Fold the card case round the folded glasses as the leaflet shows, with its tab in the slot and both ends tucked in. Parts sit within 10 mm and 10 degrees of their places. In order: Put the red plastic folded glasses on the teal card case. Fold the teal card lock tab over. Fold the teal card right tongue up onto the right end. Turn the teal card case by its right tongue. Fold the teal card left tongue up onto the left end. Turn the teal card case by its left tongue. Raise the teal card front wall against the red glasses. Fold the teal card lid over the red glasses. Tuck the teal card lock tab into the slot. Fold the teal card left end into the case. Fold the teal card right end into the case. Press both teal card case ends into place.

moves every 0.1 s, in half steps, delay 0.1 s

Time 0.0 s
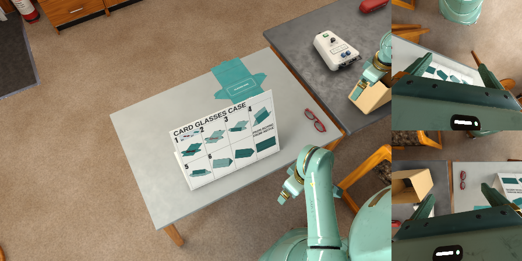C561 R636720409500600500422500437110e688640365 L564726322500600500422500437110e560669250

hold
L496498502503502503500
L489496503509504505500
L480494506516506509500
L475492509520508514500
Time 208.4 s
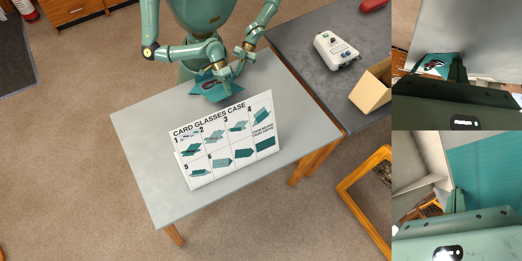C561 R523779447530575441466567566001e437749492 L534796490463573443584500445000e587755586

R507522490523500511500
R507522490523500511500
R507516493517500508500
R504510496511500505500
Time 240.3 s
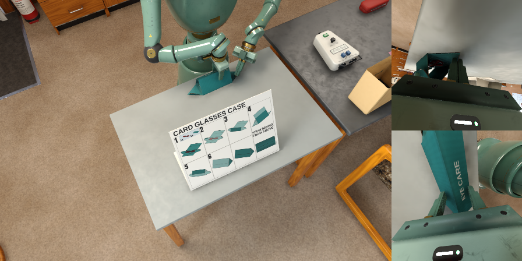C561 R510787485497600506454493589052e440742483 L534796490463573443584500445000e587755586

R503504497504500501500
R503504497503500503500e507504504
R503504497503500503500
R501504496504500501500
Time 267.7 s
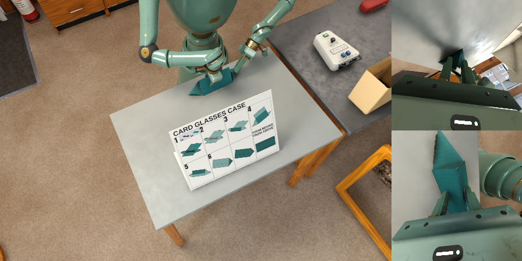C561 R500788477489597521455476586041e435738480 L532788491445566449506442419022e604742577

hold
L499500499
hold
L496498499
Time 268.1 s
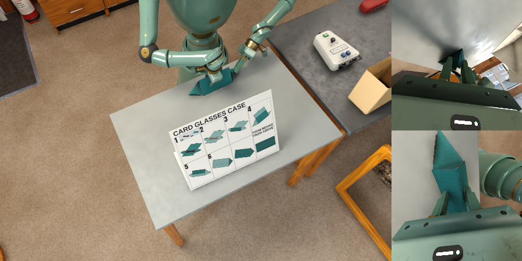C561 R500788477489597521455476586041e435738480 L532789491445566449506442419022e604742577

L493498499
L493500499
L493500499
L493498499
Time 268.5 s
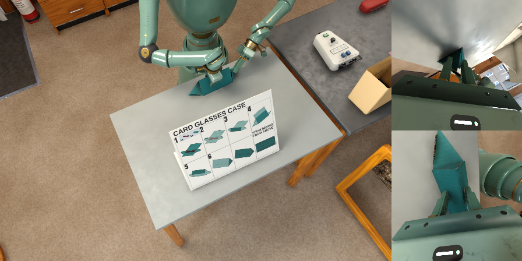C561 R500788477489597521455476586041e435738480 L530788490445566449506442419023e603742576

L493498499
L493498499
L493498499
L494498497
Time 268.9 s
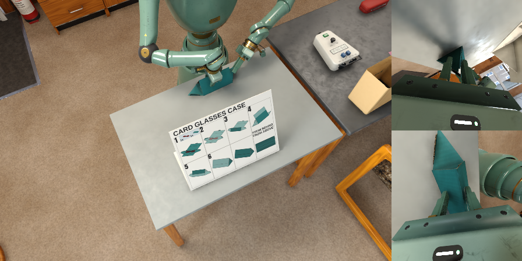C561 R500788477489597521455476586041e435738480 L529788490445566449506442419023e603743575

L494498497
L496500499
L496500499
hold
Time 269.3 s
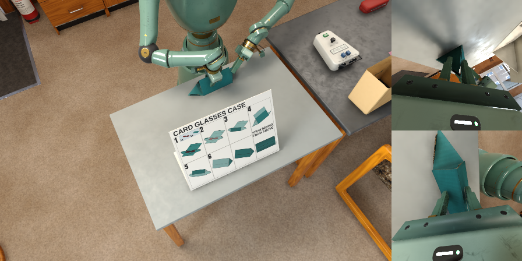C561 R500788477489597521455476586041e435738480 L528788490445566449506442419023e602743575

hold
hold
L500500497
L500498497
L501496496
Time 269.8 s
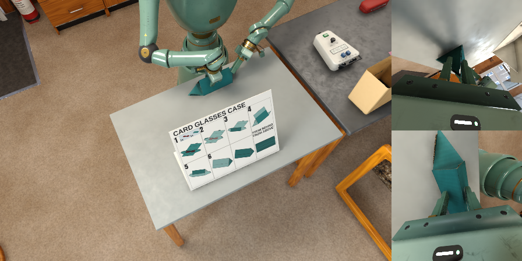C561 R500788477489597521455476586041e435738480 L528788489445566449506442419023e602743575

L501496496
L500496494
L500498494
L497498494
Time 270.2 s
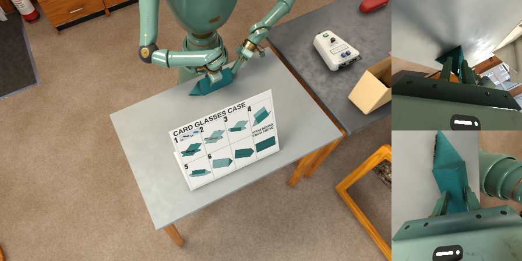C561 R500788477489597521455476586041e435738480 L529787489445566449506442419023e602743574

L494498494
L493498496
L493498496
L493498496
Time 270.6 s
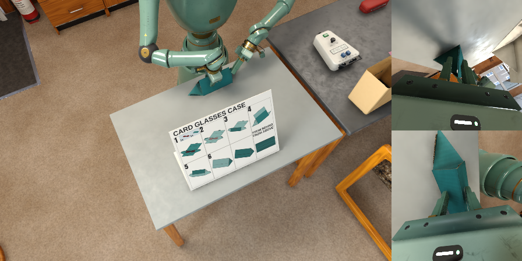C561 R500788477489597521455476586041e435738480 L528787488445566449506442419023e602743573

L493498496
L493500496
L493500496
L493500499
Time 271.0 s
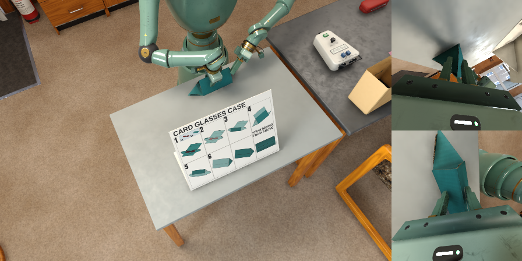C561 R500788477489597521455476586041e435738480 L527787487445566449506442419023e601744572

hold
hold
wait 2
L499498499
L500498500
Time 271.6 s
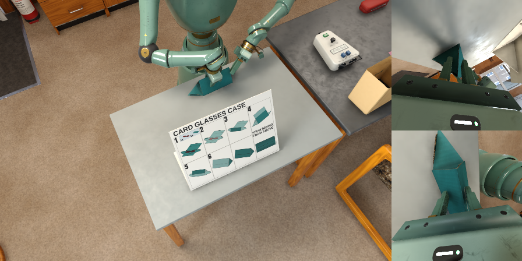C561 R500788477489597521455476586041e435738480 L527787487445566449506442419023e601744572

L501500501
L506498503
L509498505
L511498505
L511498505
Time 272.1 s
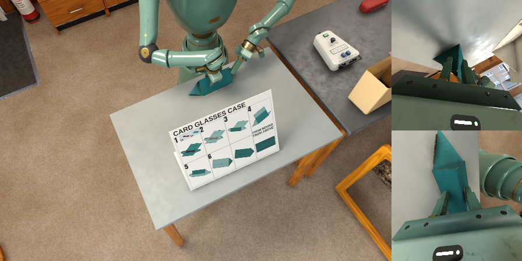C561 R500788477489597521455476586041e435738480 L528787488445566449506442419022e602743574

L509496503500502500500
L506498503
hold
hold
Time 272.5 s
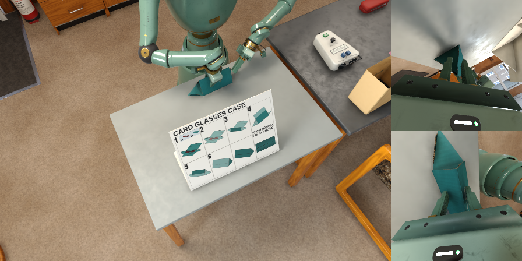C561 R500788477489597521455476586041e435738480 L530787489444566449506442419022e604742574

hold
R500504503500500500510 L500498500506496497528
R499500501 L500496503513494495500
R497492503 L502494504518492492500
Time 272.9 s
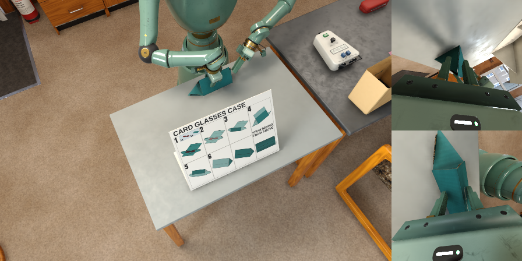C561 R500788477489597521455477586051e435738480 L530786489447569451507446416051e603742573

R494484500 L502492507522488491500
R484484493e489494497 L500490508524486489500
R476486488 L500492508527488489500
R467486485 L502492507527488489500
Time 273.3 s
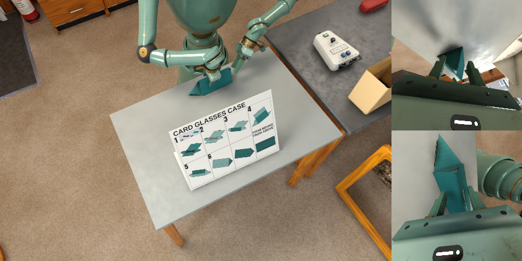C561 R496785475489597521455477586051e432737479 L530784491457582462512463408050e602741567

R466484484500502500500 L502490507527488489500
R468486484500506494500 L502490510527488489500
R471492484500508489500 L500492508525488488500
R474496487500512483500 L497494503525488488500
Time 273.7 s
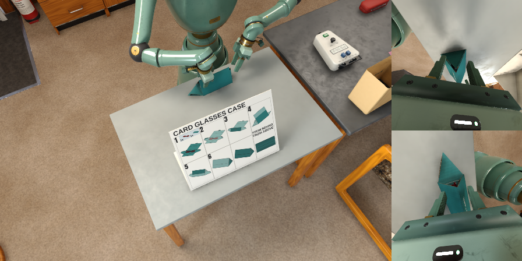C561 R490782472494598521457479588051e424735479 L531783492466590473518478404050e600738558

R477500489499516480500 L494496500527488489500
R478500488498518479500 L493498499527488489500
R478498488497516477500e450510541 L493498496527488489500
R478498488497516477500 L491500497525486491500
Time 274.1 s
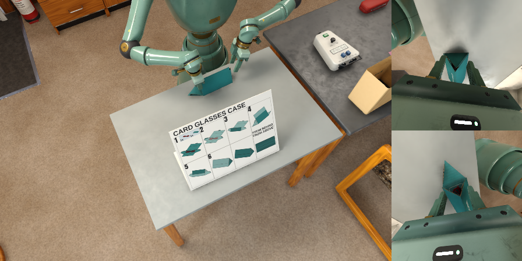C561 R485782469515597519467487593051e412736487 L529782492477597491528498404050e596734547

R478500488497518477493 L491500497525486491500
R483504489498518476500 L493498496525488488500
R487508490499516477493 L493498496525488488500
R490512493498516479500 L487500496522490491500
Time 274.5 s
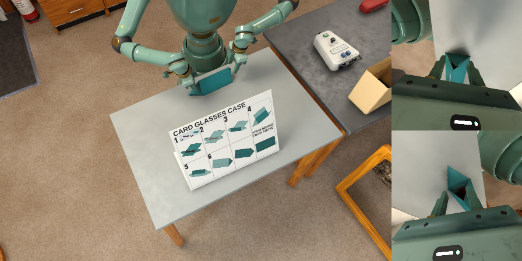C561 R482783467531594515476492597037e403737496 L528782491484599506536511407050e590729537

R493514496497518477493 L481502493521490492500
R493516496497518477500 L476504488518492492500
R493516496497516477493 L471508484514492494500
R493514496498516476500 L471508484510494495500
